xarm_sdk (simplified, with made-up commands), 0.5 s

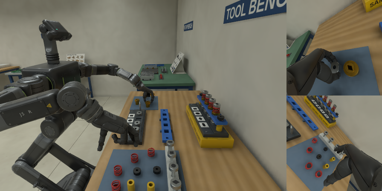R 457 -423 1022, 0 0 -100, 96 30 0, 96, tips 15 -12 123, 23 106 124, 6 106 125, -10 40 66, -21 39 60. L 519 334 866, 0 0 -100, -86 -51 0, 34, tips 15 -23 124, 24 -71 126, 6 -72 125, -10 -40 61, -21 -40 55. Base. Camera 591 -853 1359, -9 93 -35, 100 8 -4
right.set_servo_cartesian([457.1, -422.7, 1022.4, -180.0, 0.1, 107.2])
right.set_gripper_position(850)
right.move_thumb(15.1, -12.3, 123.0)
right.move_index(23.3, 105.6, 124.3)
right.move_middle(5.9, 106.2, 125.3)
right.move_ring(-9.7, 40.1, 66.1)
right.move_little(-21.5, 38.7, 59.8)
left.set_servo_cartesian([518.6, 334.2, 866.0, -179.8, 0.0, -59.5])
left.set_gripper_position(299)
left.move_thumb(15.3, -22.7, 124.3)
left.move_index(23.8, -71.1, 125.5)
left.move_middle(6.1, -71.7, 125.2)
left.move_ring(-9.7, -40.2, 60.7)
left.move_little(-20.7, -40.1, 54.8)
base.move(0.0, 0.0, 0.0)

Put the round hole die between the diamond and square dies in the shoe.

right.set_servo_cartesian([457.1, -422.8, 1022.3, -179.9, 0.0, 107.2])
right.move_thumb(14.9, -11.9, 123.1)
right.move_index(23.1, 105.6, 124.2)
right.move_ring(-9.8, 39.9, 66.7)
right.move_little(-21.3, 38.6, 59.8)
left.set_servo_cartesian([519.0, 333.6, 894.2, -179.8, 0.0, -59.5])
left.set_gripper_position(170)
left.move_thumb(16.3, -46.6, 117.3)
left.move_index(22.8, -60.1, 122.6)
left.move_middle(6.1, -58.2, 120.7)
left.move_ring(-9.7, -40.7, 57.3)
left.move_little(-21.2, -41.0, 51.2)
base.move(0.1, -0.2, 0.0)
